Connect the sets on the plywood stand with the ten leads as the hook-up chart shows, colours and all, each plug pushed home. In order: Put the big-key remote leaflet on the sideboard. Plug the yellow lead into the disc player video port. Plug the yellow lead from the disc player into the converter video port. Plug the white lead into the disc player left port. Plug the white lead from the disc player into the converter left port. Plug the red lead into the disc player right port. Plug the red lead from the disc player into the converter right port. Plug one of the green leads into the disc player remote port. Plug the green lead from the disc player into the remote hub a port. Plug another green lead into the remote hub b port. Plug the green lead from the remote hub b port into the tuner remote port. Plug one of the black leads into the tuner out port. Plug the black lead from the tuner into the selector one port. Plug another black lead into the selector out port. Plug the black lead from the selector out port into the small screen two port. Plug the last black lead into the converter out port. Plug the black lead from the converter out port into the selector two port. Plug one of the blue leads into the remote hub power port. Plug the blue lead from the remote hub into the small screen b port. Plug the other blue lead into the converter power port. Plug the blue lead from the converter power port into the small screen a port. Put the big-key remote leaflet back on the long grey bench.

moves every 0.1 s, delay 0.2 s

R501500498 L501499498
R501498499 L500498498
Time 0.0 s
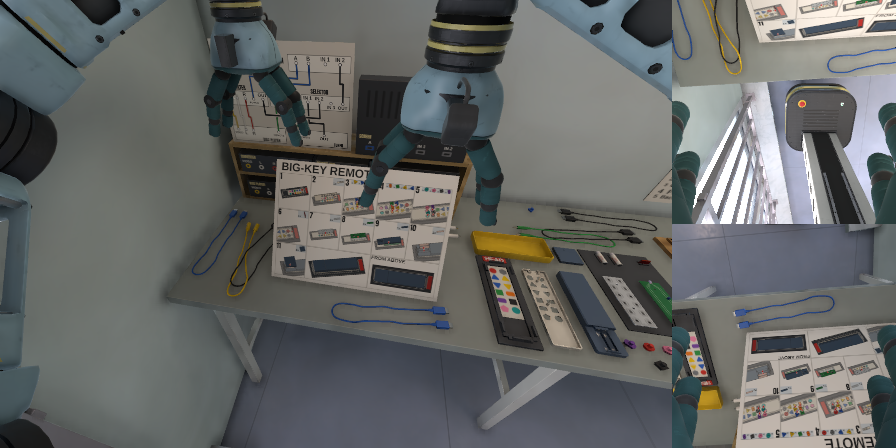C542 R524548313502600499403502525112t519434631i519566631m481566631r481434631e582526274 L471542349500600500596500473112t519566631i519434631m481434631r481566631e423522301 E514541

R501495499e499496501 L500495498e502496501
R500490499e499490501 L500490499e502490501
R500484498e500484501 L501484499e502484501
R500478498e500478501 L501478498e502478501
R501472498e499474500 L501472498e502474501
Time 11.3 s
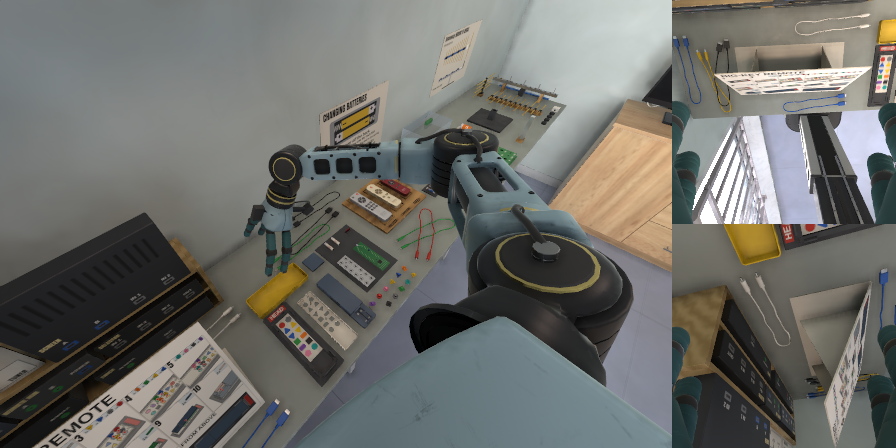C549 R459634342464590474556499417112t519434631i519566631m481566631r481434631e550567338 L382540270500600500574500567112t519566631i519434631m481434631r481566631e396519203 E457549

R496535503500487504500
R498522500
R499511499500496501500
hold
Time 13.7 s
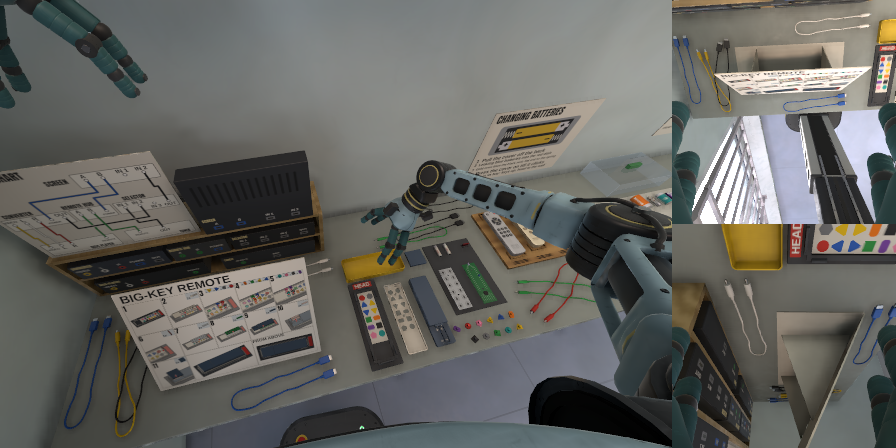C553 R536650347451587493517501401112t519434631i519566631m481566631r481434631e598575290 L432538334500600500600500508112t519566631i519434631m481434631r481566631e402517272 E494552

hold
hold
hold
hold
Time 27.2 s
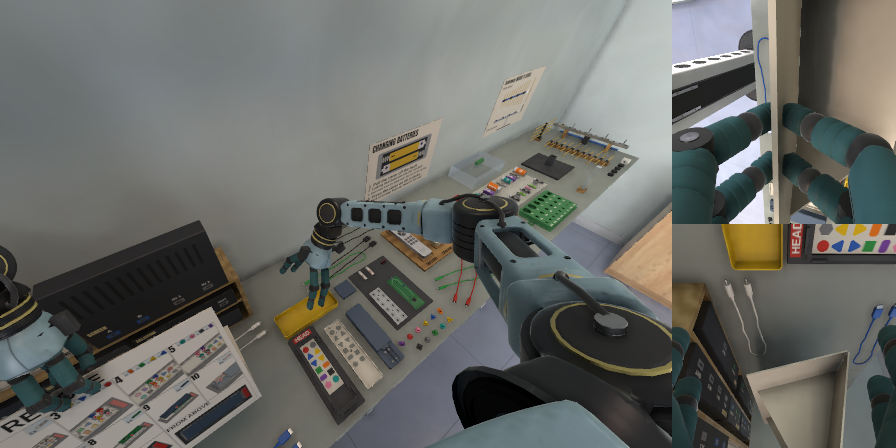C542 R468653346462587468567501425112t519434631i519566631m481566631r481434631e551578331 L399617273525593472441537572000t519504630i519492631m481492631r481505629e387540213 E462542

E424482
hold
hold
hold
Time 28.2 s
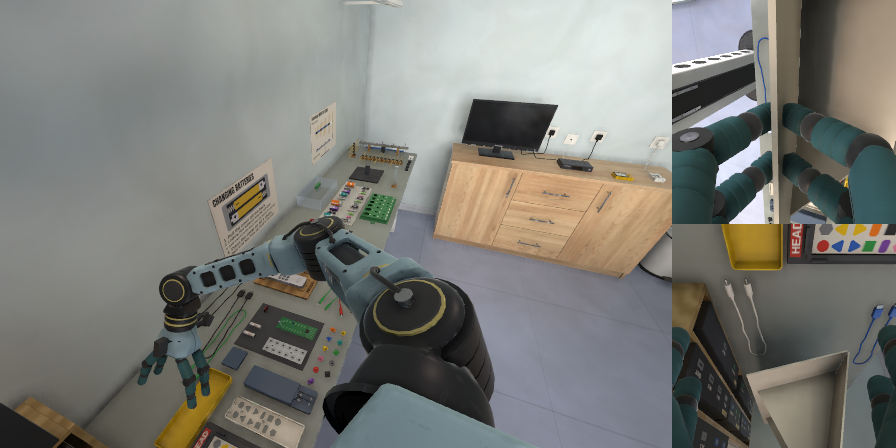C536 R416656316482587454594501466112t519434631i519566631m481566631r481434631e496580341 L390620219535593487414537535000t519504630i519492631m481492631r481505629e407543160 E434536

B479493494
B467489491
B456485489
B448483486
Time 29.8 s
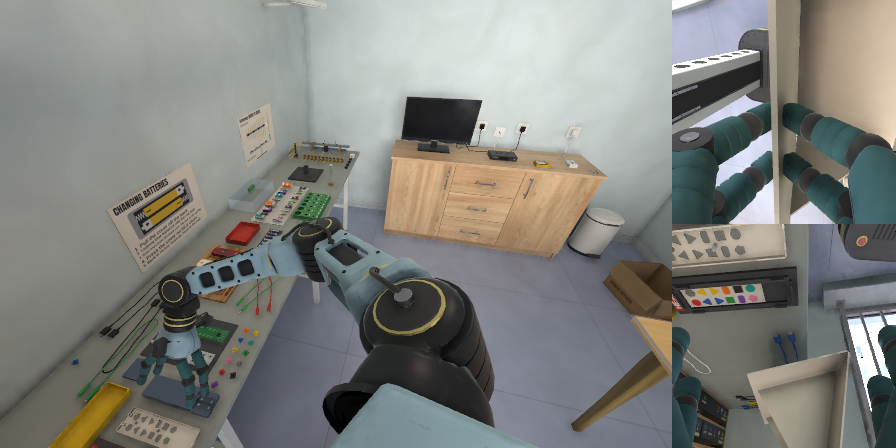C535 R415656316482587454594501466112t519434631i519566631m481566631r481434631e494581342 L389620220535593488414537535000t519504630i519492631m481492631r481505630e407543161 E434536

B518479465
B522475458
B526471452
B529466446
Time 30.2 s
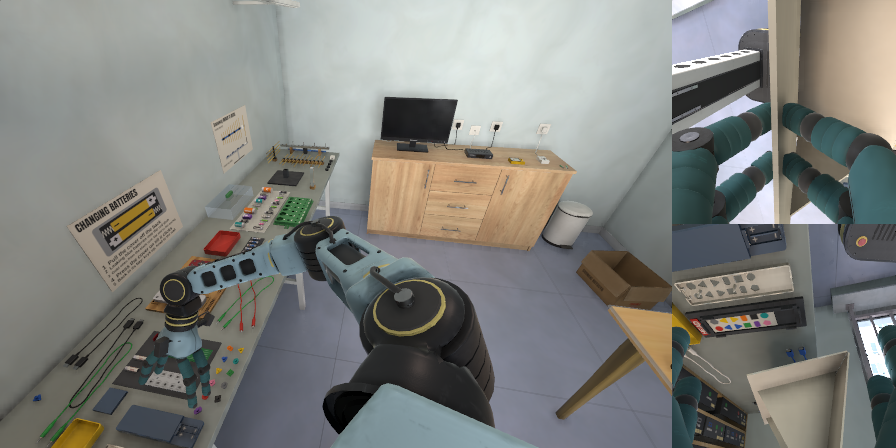C535 R416656316482587454594501466112t519434631i519566631m481566631r481434631e495580342 L390620219534593487414537536000t519504630i519492631m481492631r481505630e406543161 E434536

B531463440
B533460435
B536456431
Lt500483491i500530480r500476485 B538453427
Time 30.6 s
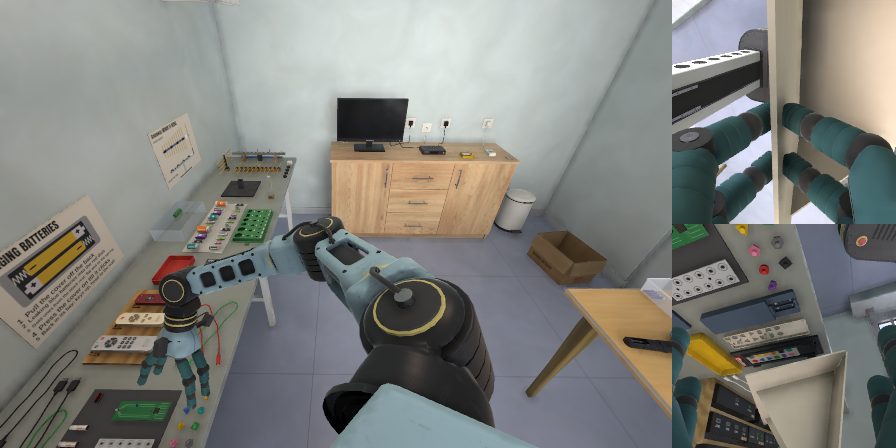C535 R416656316482587454594501466112t519434631i519566631m481566631r481434631e495580339 L390621219535593487414537535000t519504630i519492631m481492631r481505630e411543156 E434536

B539452423
B540450420
B541449419
B541449419
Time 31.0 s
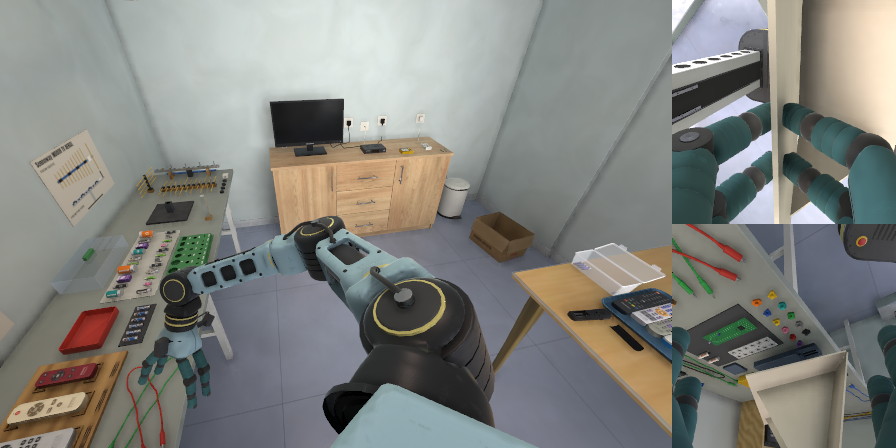C535 R416656316482587454594501466112t519434631i519566631m481566631r481434631e494580338 L390620219535593487414537535000t519504630i519492631m481492631r481505630e411543154 E434536

B541448418
B541448418
B541449419
B540451422
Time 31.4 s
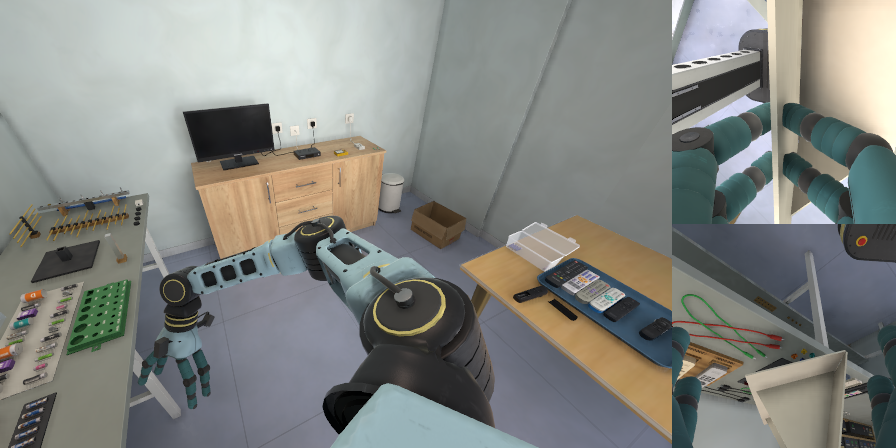C535 R417656316482587454594501466112t519434631i519566631m481566631r481434631e495580338 L390620219535593487414537535000t519504630i519492631m481492631r481505630e411543154 E434536

B539453425
B537455428
B535457431
B532460436
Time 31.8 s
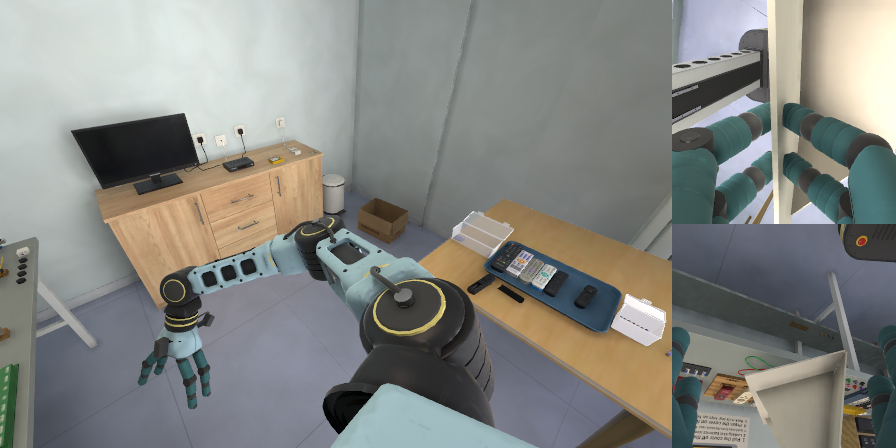C536 R417656315482587454594501466112t519434631i519566631m481566631r481434631e495580337 L390620219535593487414537535000t519504630i519492631m481492631r481505630e411543154 E434536

B530464442
B527468448
B524472454
B521476461
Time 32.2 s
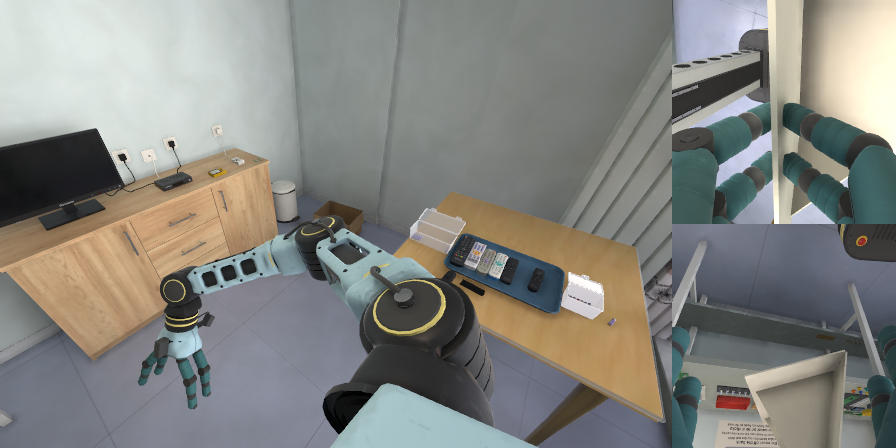C536 R417656315482587453594501466112t519434631i519566631m481566631r481434631e497580340 L390620218535593487414537535000t519504630i519492631m481492631r481505630e408543159 E434536

B518481468
B513485475
B509490483
B505494491
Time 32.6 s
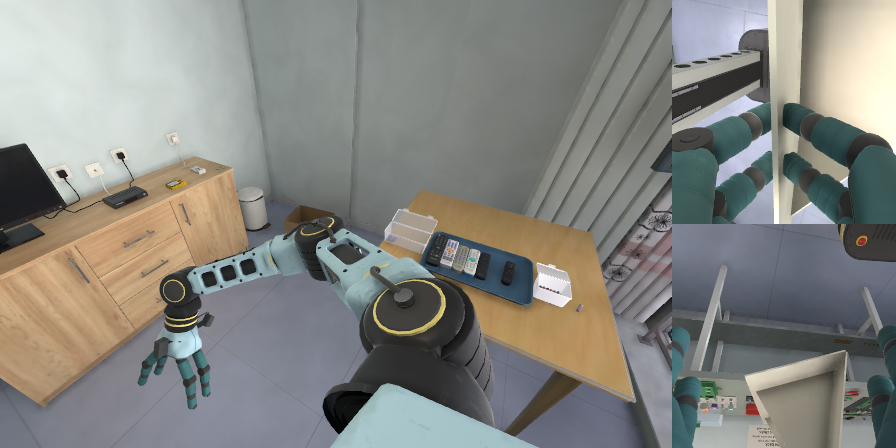C536 R416656315482587453594501466112t519434631i519566631m481566631r481434631e496580339 L390620218535593487414537535000t519504630i519492631m481492631r481505630e408543157 E434536

hold
B502500500
B505500500
B508499499
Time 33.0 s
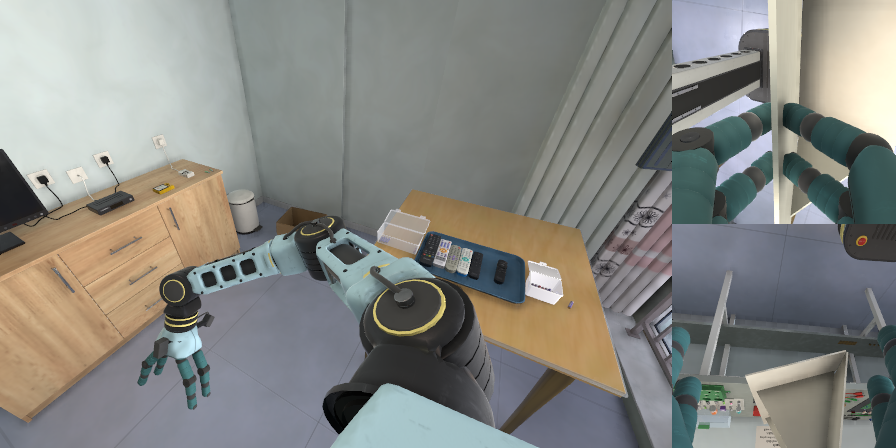C536 R416656315482587454594501466112t519434631i519566631m481566631r481434631e496580341 L390620219535593487414537535000t519504630i519492631m481492631r481505630e407543160 E434536

B510498498
B513498498
B516497498
B518497498
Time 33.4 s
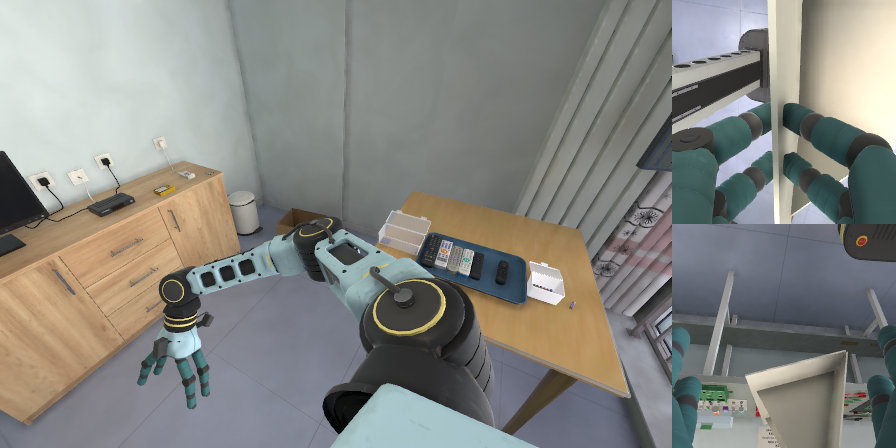C536 R416656316482587454594501466112t519434631i519566631m481566631r481434631e496580341 L389620219535593487414537535000t519504630i519492631m481492631r481505630e407543161 E434536

B520496497
B523496497
B525496497
B528495496
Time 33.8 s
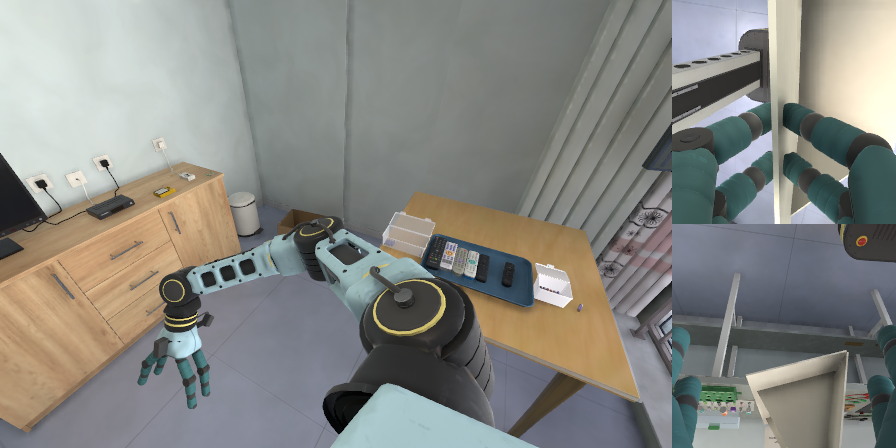C535 R416656316482587454594501466112t519434631i519566631m481566631r481434631e495580342 L389620219535593487414537535000t519504630i519492631m481492631r481505630e407543161 E434536

B530495496
B532494496
Lm500531478 B534494495
B537494495
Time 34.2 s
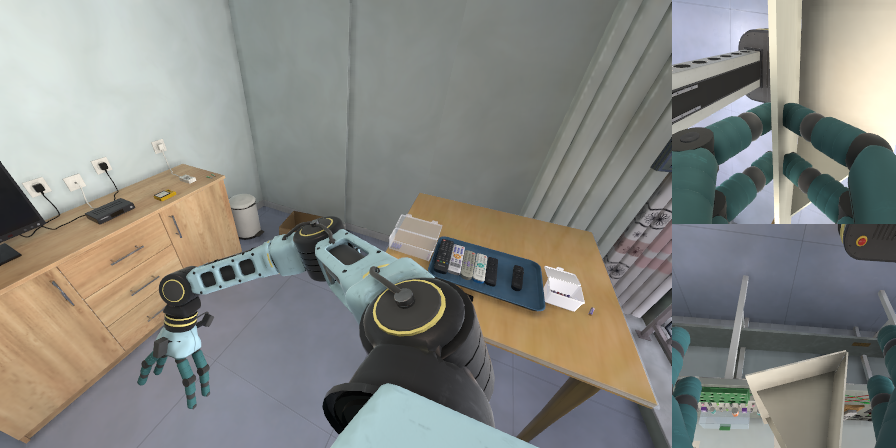C536 R416656316482587454594501466112t519434631i519566631m481566631r481434631e497580340 L390620219535593487414537535000t519504630i519492631m481492631r481505630e408543160 E434536

B539493495
B540492495
B542493494
B544493494
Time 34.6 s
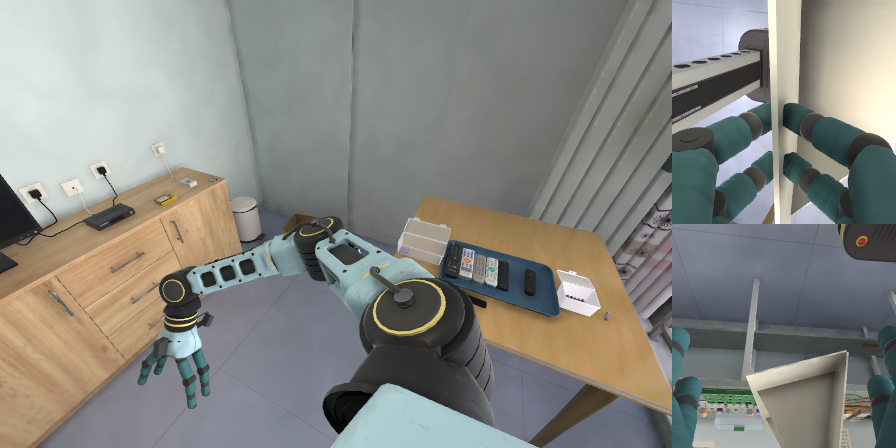C535 R416656316482587454594501466112t519434631i519566631m481566631r481434631e497580340 L390620219535593487414537535000t519504630i519492631m481492631r481505630e409543159 E434536

B546492494
B547491494
B548491493
B550491493
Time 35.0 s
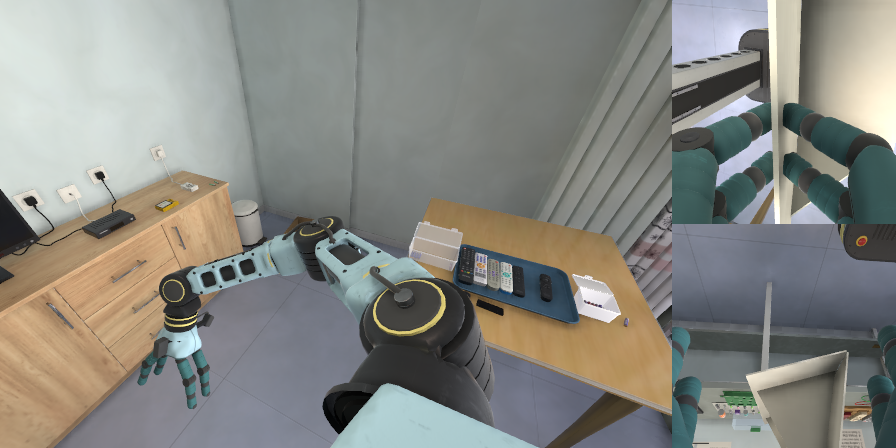C535 R416656316482587454594501466112t519434631i519566631m481566631r481434631e498580340 L390620219535593487414537535000t519504630i519492631m481492631r481505630e409543159 E434536

B551491493
B552491493
B553491493
B554490493
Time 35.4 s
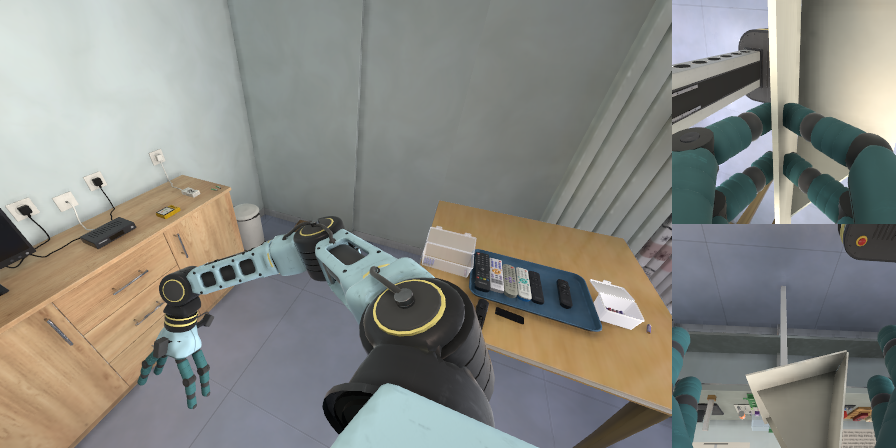C536 R416656316482587454594501466112t519434631i519566631m481566631r481434631e498580340 L390620219535593487414537535000t519504630i519492631m481492631r481505630e410543159 E434536

B554490493
B555490493
B556490493
B556490492
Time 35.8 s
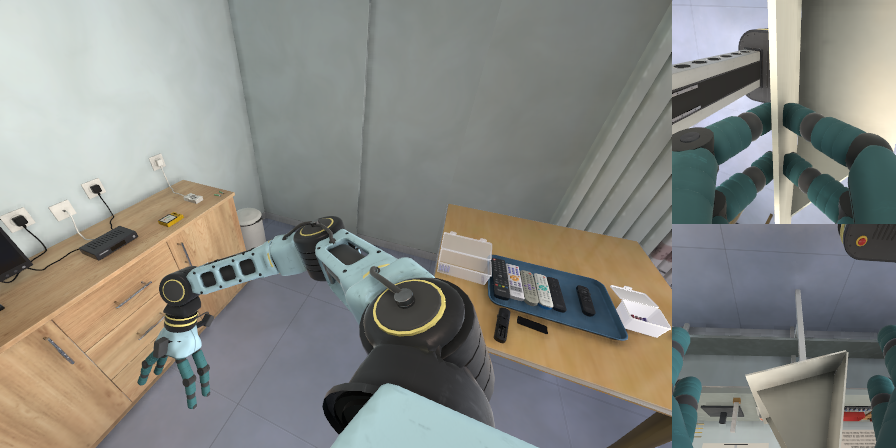C536 R416656316482587454594501466112t519434631i519566631m481566631r481434631e496580341 L390620219535593487414537535000t519504630i519492631m481492631r481505630e407543161 E434536

B556490492
B556490492
Lt500484492i500531479r500477486 B556490493
B556490493
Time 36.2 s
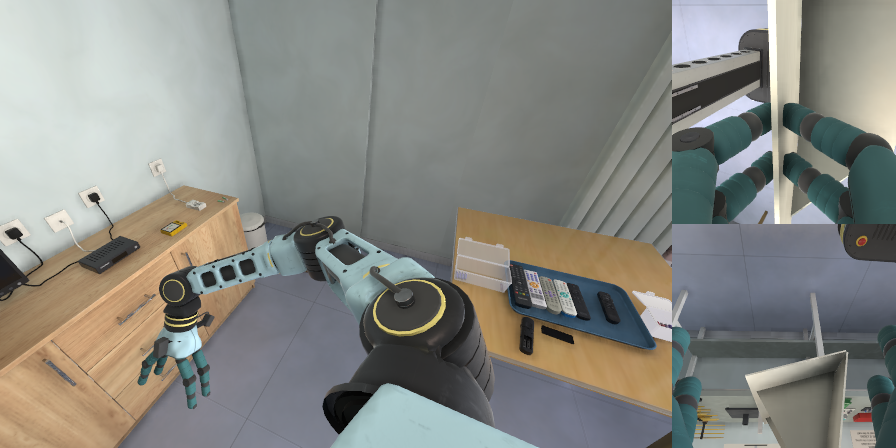C536 R416656316482587454594501466112t519434631i519566631m481566631r481434631e498580340 L390620219535593487414537535000t519504630i519492631m481492631r481505630e410543158 E434536

B555490493
B555490492
B555490492
B554491493
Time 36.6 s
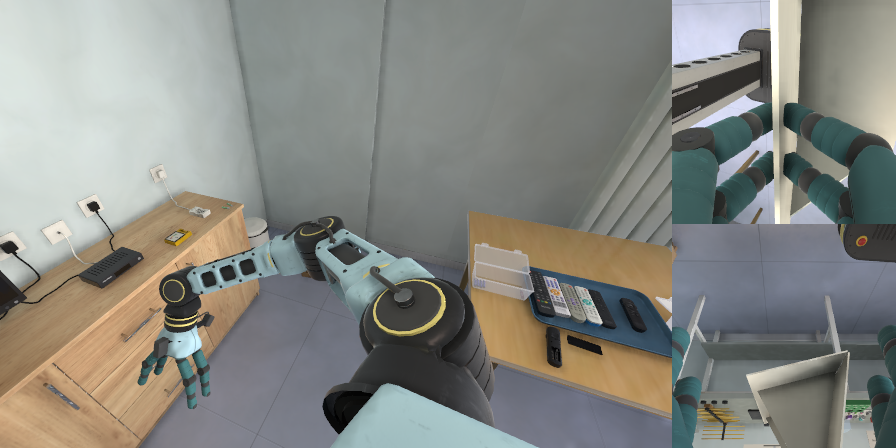C536 R416656316482587454594501466112t519434631i519566631m481566631r481434631e498580340 L390620219535593487414537535000t519505630i519492630m481492631r481505630e410543158 E434536

B553491493
B552491493
B551491493
B549491493
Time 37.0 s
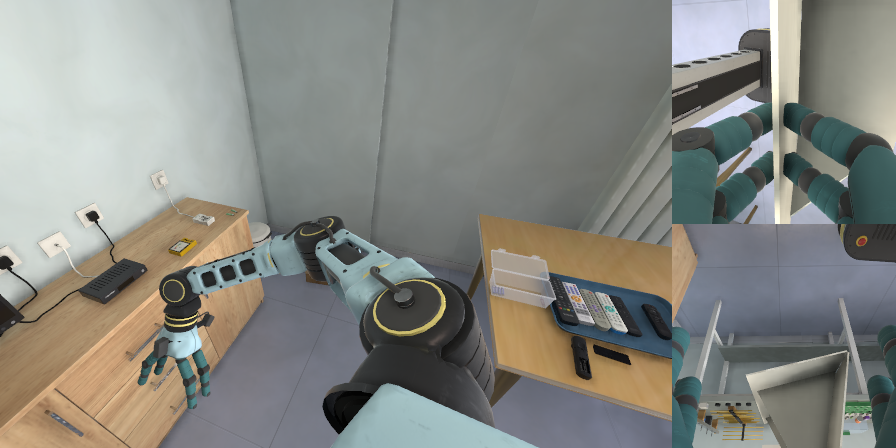C536 R416656316482587454594501466112t519434631i519566631m481566631r481434631e498580340 L390620219535593487414537535000t519505630i519492630m481492631r481505630e410543158 E434536

B548491494
B547491494
B546492494
B544492494
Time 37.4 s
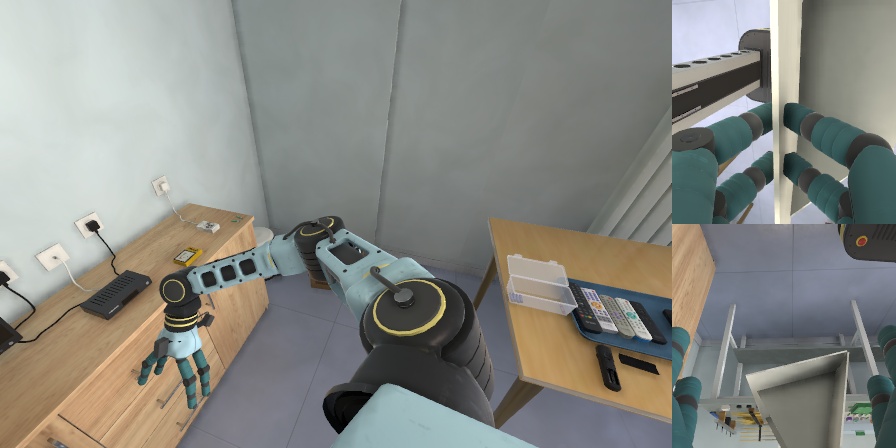C536 R416656316482587454594501466112t519434631i519566631m481566631r481434631e498580340 L390620219535593487414537535000t519505630i519492630m481492631r481505630e410543159 E434536

B542492494
B541493495
B539494495
B537494495
